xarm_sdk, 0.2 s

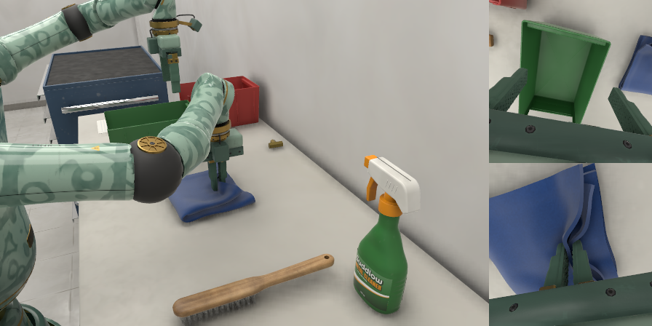R 556 -20 909, 0 0 -100, 100 -1 0, 8. L 520 234 1087, 0 0 -100, 0 -100 0, 110. Camera 349 -751 1351, 31 83 -46, 93 -36 -3
right.set_servo_cartesian([555.8, -20.0, 909.0, -179.9, 0.1, 89.4])
right.set_gripper_position(61)
left.set_servo_cartesian([519.8, 233.7, 1087.2, 180.0, 0.1, 0.1])
left.set_gripper_position(850)

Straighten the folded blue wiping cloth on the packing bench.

right.set_servo_cartesian([564.2, -20.2, 918.4, -179.7, 0.1, 89.4])
right.set_gripper_position(49)
left.set_servo_cartesian([519.7, 233.8, 1087.5, 180.0, 0.1, 0.1])
